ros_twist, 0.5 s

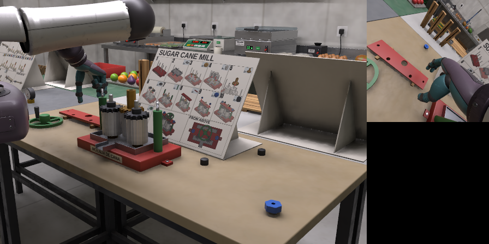R 439 385 113, 0 0 -100, 93 38 0, 74, tips 15 2 124, 24 91 125, 7 91 125, -10 41 66, -21 39 59. Base. Camera 2 -839 391, 53 80 -28, 83 -55 1

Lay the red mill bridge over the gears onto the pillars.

twist: {linear: {x: 0.019, y: 0.147, z: -0.080}, angular: {x: 0.00, y: 0.02, z: -0.21}}
gripper: {position: 0.074}
thumb: {thumb_x: 0.000, thumb_y: 0.000, thumb_z: 0.000}
index: {index_x: 0.000, index_y: 0.000, index_z: 0.000}
middle: {middle_x: 0.000, middle_y: 0.000, middle_z: 0.000}
ring: {ring_x: 0.000, ring_y: 0.000, ring_z: 0.000}
little: {little_x: 0.000, little_y: 0.000, little_z: 0.000}
cmd_vel: {linear: {x: 0.000, y: 0.000}, angular: {z: 0.000}}
